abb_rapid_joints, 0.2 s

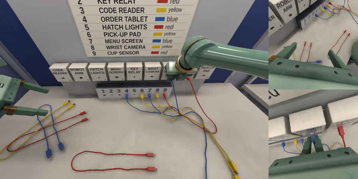R joints 104 49 -89 114 94 -95 97, 562 -211 195, 52 0 -85, -3 -100 -1, 14. L joints 102 91 -86 122 137 -74 -17, 424 316 216, 29 -57 -77, -89 -45 0, 110. Torso joints 283. Base. Head -3 44. Camera 170 -4 502, 72 -4 -70, -5 -100 0
T_ROB_R: MoveAbsJ [104.0,49.2,-89.4,114.0,94.0,-95.1,97.3], vmax, fine, tool0;
T_ROB_R: g_MoveTo 14.1;
T_ROB_L: MoveAbsJ [102.0,91.4,-85.5,121.6,136.9,-73.8,-16.5], vmax, fine, tool0;
T_ROB_L: g_MoveTo 110.0;
Set_torso [282.6];
Set_base [0.0,0.0,0.0];
Set_head [-3.0,44.1];

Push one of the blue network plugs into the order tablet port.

T_ROB_R: MoveAbsJ [103.6,48.7,-89.2,112.7,93.3,-94.6,96.4], vmax, fine, tool0;
T_ROB_R: g_MoveTo 0.0;
T_ROB_L: MoveAbsJ [102.0,91.2,-85.6,121.3,136.9,-73.8,-16.6], vmax, fine, tool0;
Set_base [-0.1,0.0,0.0];
